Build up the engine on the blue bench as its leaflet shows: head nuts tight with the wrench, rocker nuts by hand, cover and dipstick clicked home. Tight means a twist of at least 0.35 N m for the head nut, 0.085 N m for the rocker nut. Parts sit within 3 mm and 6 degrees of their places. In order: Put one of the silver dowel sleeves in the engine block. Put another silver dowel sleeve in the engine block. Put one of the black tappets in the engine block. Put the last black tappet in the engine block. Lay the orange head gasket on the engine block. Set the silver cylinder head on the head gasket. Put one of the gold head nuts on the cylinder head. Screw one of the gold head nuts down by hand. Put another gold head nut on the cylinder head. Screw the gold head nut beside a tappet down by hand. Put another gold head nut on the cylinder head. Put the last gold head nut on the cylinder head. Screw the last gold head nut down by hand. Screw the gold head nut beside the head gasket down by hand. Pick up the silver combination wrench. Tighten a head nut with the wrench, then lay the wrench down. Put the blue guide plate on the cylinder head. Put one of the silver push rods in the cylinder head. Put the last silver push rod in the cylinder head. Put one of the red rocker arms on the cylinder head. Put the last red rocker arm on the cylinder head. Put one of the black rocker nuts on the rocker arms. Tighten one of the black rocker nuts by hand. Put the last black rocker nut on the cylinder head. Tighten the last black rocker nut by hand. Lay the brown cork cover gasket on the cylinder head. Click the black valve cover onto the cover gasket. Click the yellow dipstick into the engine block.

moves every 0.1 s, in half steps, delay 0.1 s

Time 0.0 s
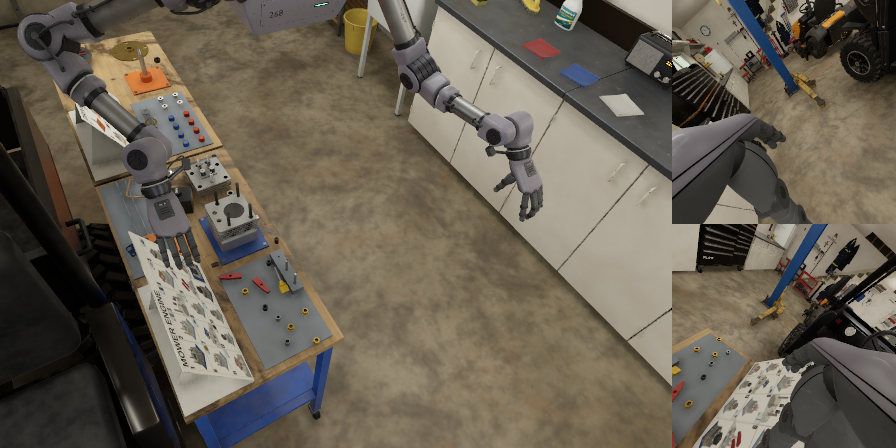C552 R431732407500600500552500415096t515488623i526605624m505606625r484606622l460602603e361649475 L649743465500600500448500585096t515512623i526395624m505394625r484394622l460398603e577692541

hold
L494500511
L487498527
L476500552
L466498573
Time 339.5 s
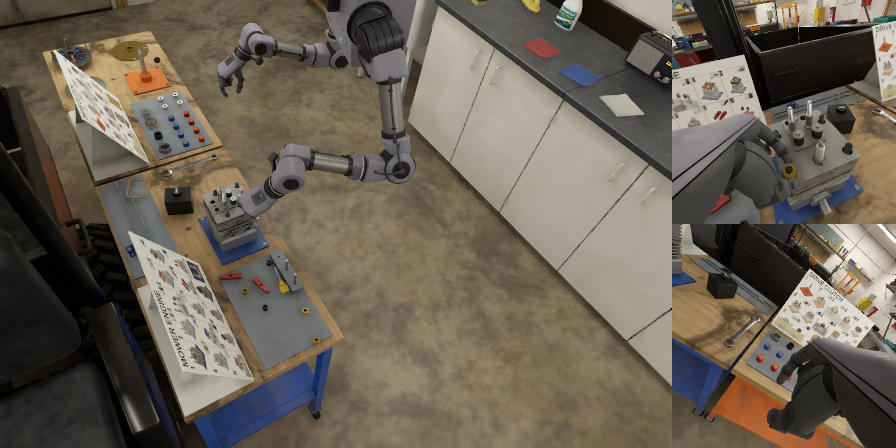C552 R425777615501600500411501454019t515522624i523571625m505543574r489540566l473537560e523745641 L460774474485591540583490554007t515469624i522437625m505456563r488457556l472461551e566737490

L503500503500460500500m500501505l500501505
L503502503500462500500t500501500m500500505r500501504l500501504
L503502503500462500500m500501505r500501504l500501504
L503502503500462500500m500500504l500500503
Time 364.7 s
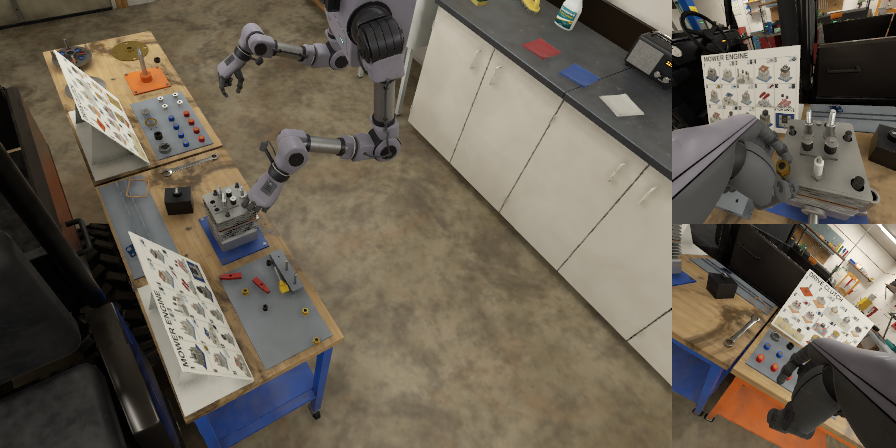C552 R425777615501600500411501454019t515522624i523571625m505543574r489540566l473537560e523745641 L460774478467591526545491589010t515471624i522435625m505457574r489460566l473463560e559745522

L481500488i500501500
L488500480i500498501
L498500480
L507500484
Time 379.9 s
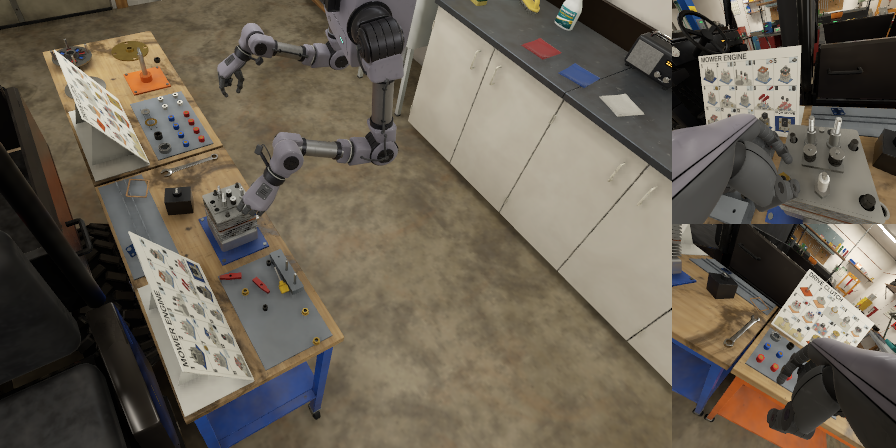C552 R425777615501600500411501454019t515522624i523571625m505543574r489540566l473537560e523745641 L457775474467590526545490589011t517472624i522436625m505457574r489460566l473463560e557746517

L513500493
L512500491t497498500
L508500490t498497500
L506500489t499496500
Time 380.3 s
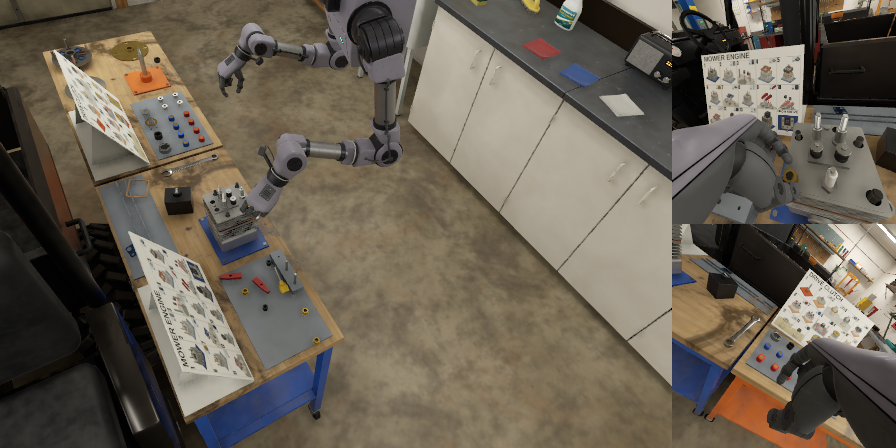C552 R425777615501600500411501454019t515522624i523571625m505543574r489540566l473537560e523745641 L459775473467590526545491589013t515475625i522436625m505457574r489460566l473463560e560745516

L505498485
L509498486t500493499
L514498491
L522498508t501492498
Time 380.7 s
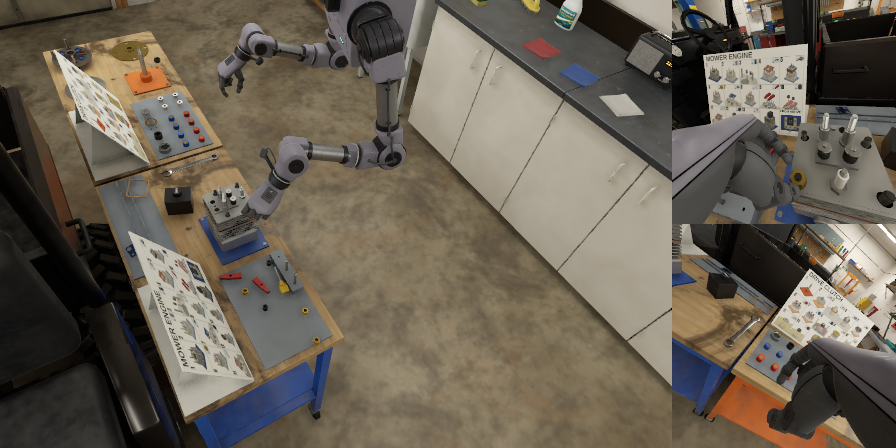C552 R425777615501600500411501454019t515522624i523571625m505543574r489540566l473537560e523745641 L461775471467591526545490589013t513474625i522436625m505457574r489460566l473463560e563744512

L524500526t501496499
L515502530t501501500
L498502521t500503500
L487500507
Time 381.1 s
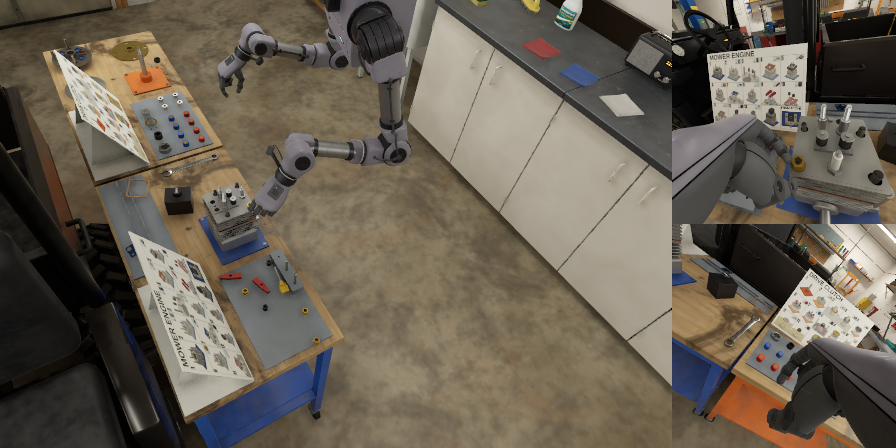C552 R426777615501600500411501454019t515522624i523571625m505543574r489540566l473537560e523745641 L465775475467591526545491589008t515469624i522435625m505457574r489460566l473463560e567743516

L484500503t500502500
L485500505i500502500
L485500507
L486502511i499504500
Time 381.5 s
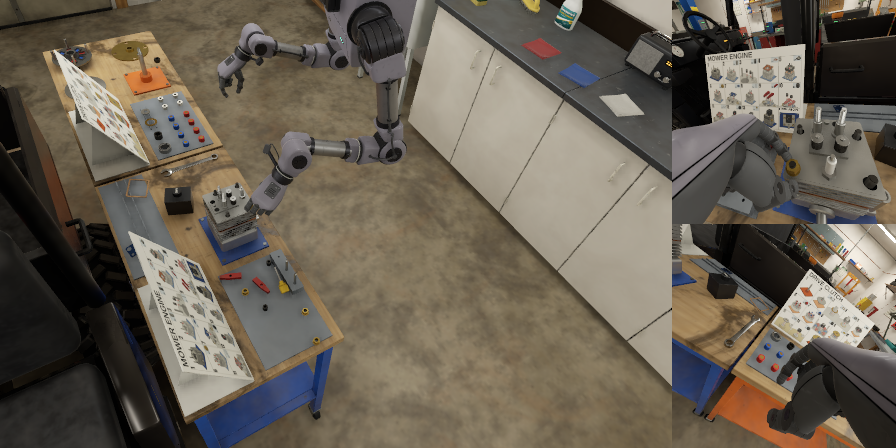C552 R425777614501600500411501454019t515522624i523571625m505543574r489540566l473537560e523745641 L462775475467591526544491589012t515471624i522433626m505457574r489460566l473463560e563744518

L488502513
L493502516i499505499
L497502513i499504499
L492502512
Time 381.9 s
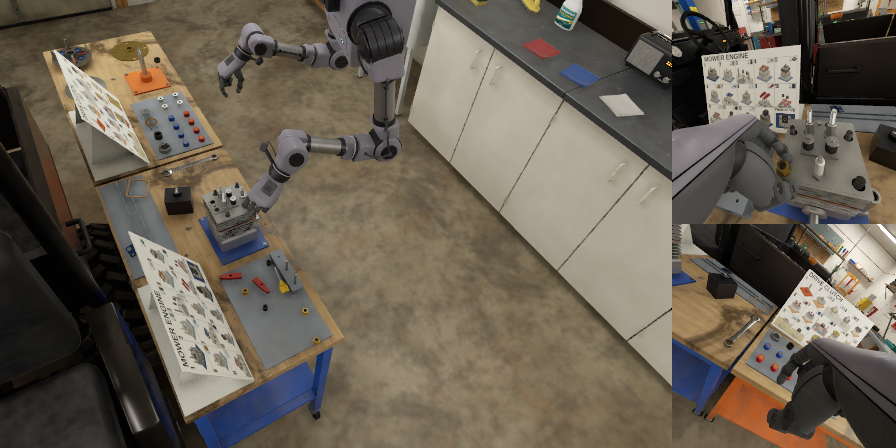C552 R425777615501600500411501454019t515522624i523571625m505543574r489540566l473537560e523745641 L460775478466591526545491589011t515472624i522434626m505457574r489460566l473463560e560745522

L487502507i499504498
L480500492
L477500476
L488498472i500498501
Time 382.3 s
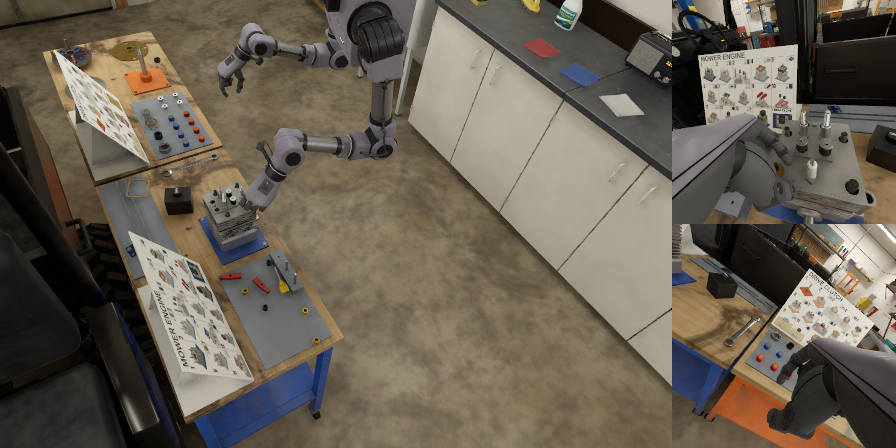C552 R425777615501600500411501454019t515522624i523571625m505543574r489540566l473537560e523745641 L457775478467591526545490589009t515472624i522438624m505457574r489460566l473463560e557746523

L502500479i500497501
L512500489
L513500495
L513500495
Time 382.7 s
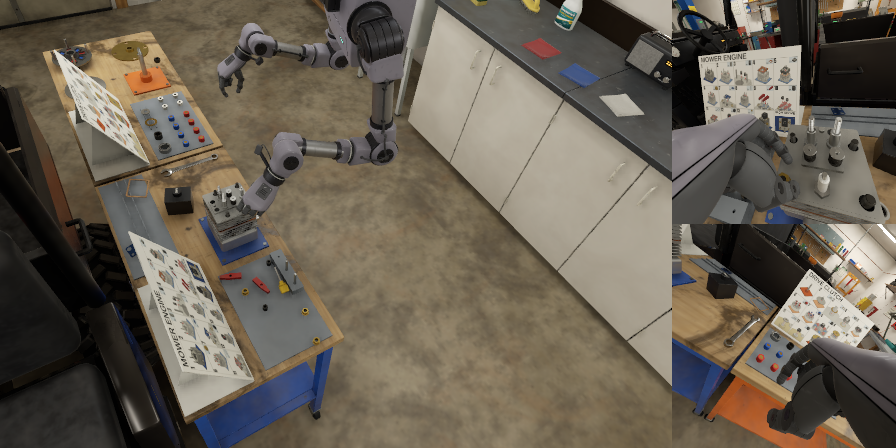C552 R425777615501600500411501454019t515522624i523571625m505543574r489540566l473537560e523745641 L457775474467590526545490589012t516473624i522436625m505457574r489460566l473463560e557746517

L513500493t499498500
L510500492t499497500
L510500490
L507500486t499495500
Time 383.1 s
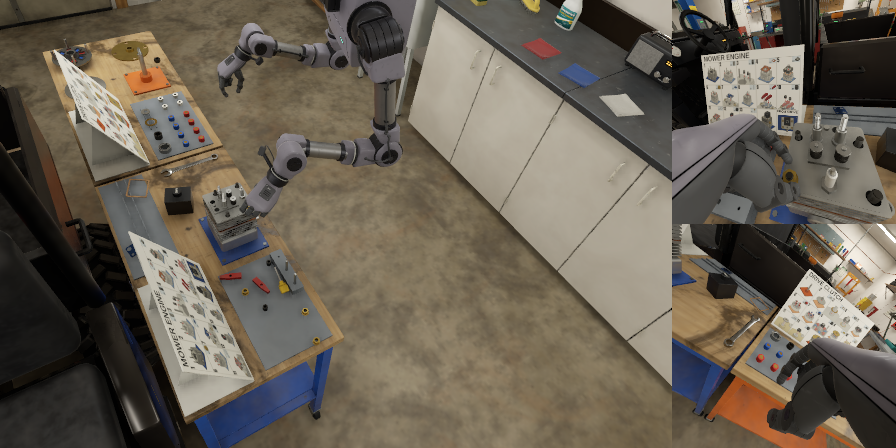C552 R425777615501600500411501454019t515522624i523571625m505543574r489540566l473537560e523745641 L459775473467590526545490589014t515475625i522436625m505457574r489460566l473463560e560745515

L507500484t499494499i500499501
L507500486t499493499
L512498491t500492498
L521498510t501492498
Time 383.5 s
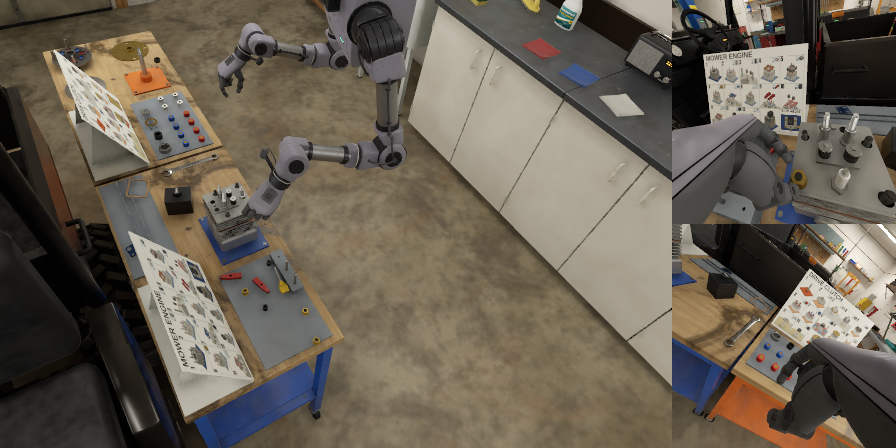C552 R425777615501600500411501454019t515522624i523571625m505543574r489540566l473537560e523745641 L461775470467591526545490589013t513474625i522435626m505457574r489460566l473463560e563744512

L524500526i500501499
L515502530t501501500
L498500519t501504501
L487500507
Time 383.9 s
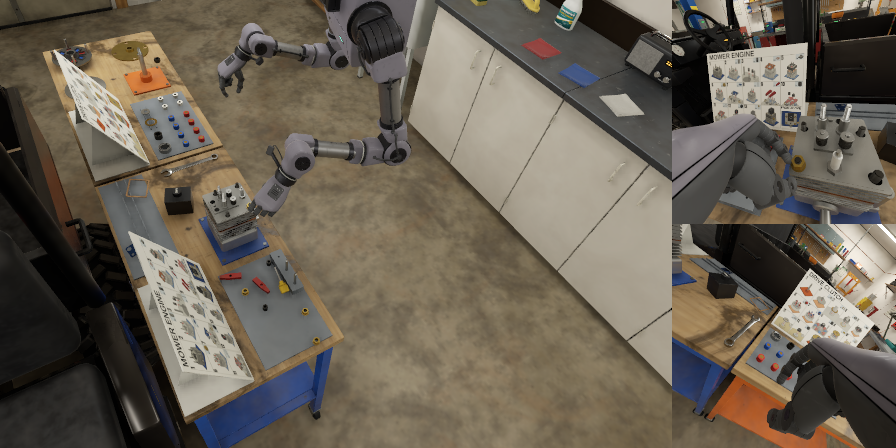C552 R426777615501600500411501454019t515522624i523571625m505543574r489540566l473537560e523745641 L465775475467591526545491589008t515469624i522435626m505457574r489460566l473463560e567743516

L484500503
L485500505i500502500
L485500507
L486500511i500503500
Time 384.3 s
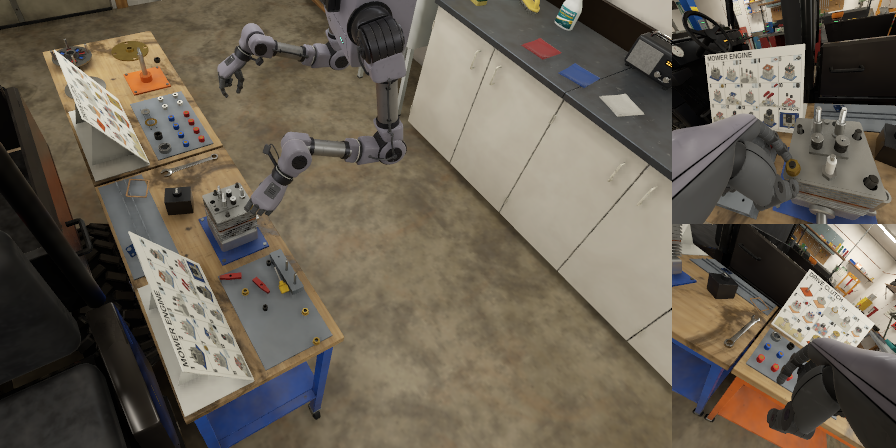C552 R425777614501600500411501454019t515522624i523571625m505543574r489540566l473537560e523745641 L462775475467591526544491589012t515472624i522433626m505457574r489460566l473463560e563744518

L488502513i500504499
L493502514i500505499
L497502513i500505499
L494502511
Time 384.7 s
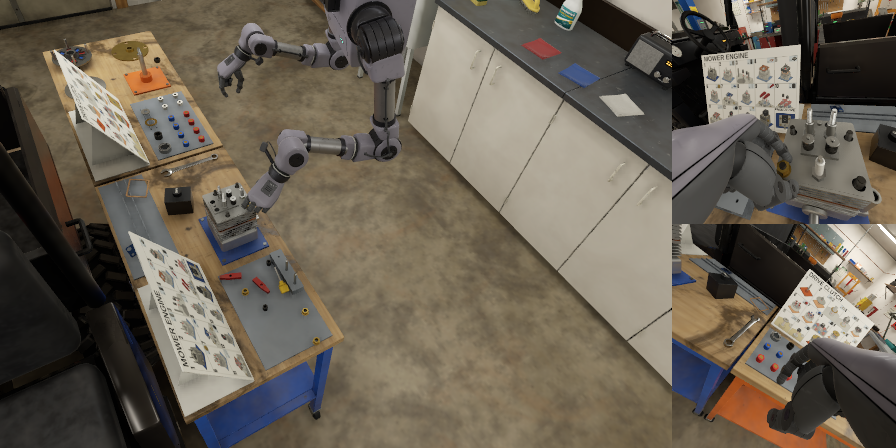C552 R425777615501600500411501454019t515522624i523571625m505543574r489540566l473537560e523745641 L460775477467591526545491589011t515472624i522434626m505457574r489460566l473463560e560745522

L488502509
L482500492
L478500476
L488498472i500499500
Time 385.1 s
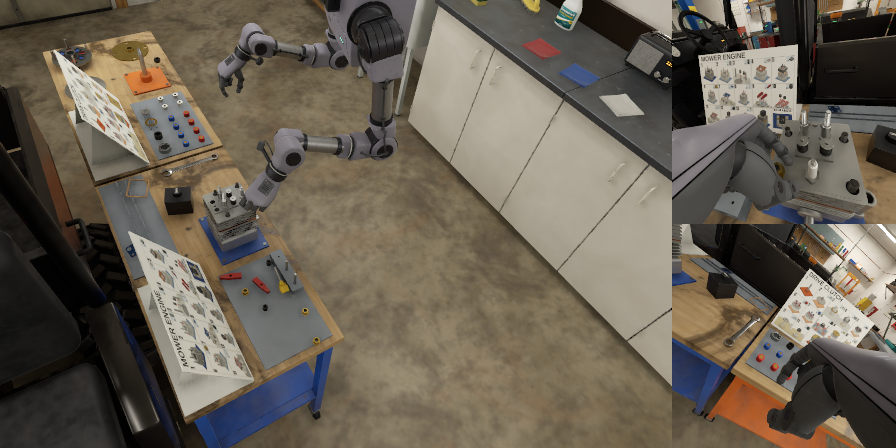C552 R425777615501600500411501454019t515522624i523571625m505543574r489540566l473537560e523745641 L457775477467591526545490589009t515472624i522439625m505457574r489460566l473463560e557746523

L500498480i500497500
L510500492
L514500497i500498501
L514500497t498499500
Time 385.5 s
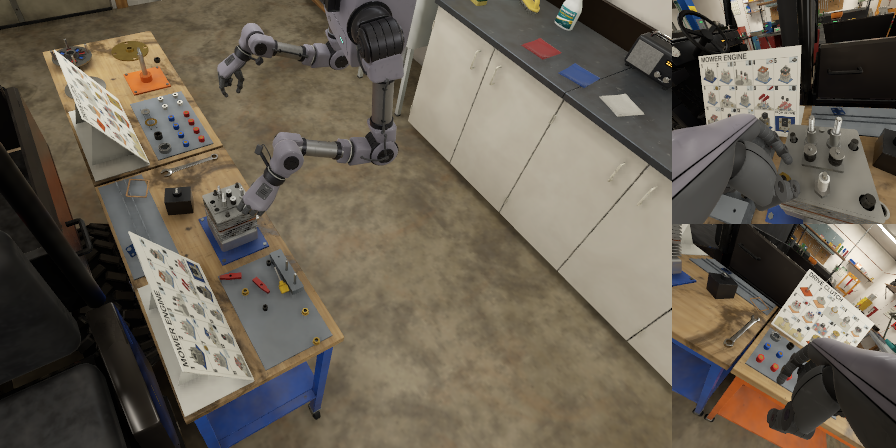C552 R425777615501600500411501454019t515522624i523571625m505543574r489540566l473537560e523745641 L457775474467591526545490589011t516473625i522436625m505457574r489460566l473463560e557746517

L511500494
L510500492t499498500
L508500490t499497499
L505500487t499496499i500499500
